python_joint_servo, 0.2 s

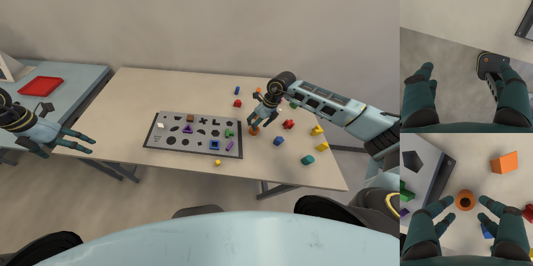R joints 63 64 -71 99 -102 86 -73, 470 -327 57, 0 0 -100, 29 -96 0, 43, tips 19 -29 131, 19 30 131, -19 30 131, -19 -29 131. L joints 87 91 -83 118 -88 94 -63, 378 398 165, 0 0 -100, 0 -100 0, 112, tips 19 66 131, 19 -66 131, -19 -66 131, -19 66 131. Torso joints 730. Base. Camera 123 -9 561, 55 -7 -83, -13 -99 0
right.servo_j([1.094, 1.123, -1.239, 1.737, -1.785, 1.505, -1.278])
right.gripper.move(0.043)
right.move_thumb(0.019, -0.029, 0.131)
right.move_index(0.019, 0.030, 0.131)
right.move_middle(-0.019, 0.030, 0.131)
right.move_ring(-0.019, -0.029, 0.131)
left.servo_j([1.521, 1.592, -1.445, 2.063, -1.535, 1.637, -1.098])
left.gripper.move(0.112)
left.move_thumb(0.019, 0.066, 0.131)
left.move_index(0.019, -0.066, 0.131)
left.move_middle(-0.019, -0.066, 0.131)
left.move_ring(-0.019, 0.066, 0.131)
torso.move(0.730)
base.move(0.000, 0.000, 0.000)

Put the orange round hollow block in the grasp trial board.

right.servo_j([1.082, 1.128, -1.244, 1.746, -1.792, 1.492, -1.272])
right.gripper.move(0.046)
right.move_thumb(0.019, -0.031, 0.131)
right.move_index(0.019, 0.031, 0.131)
right.move_ring(-0.019, -0.031, 0.131)
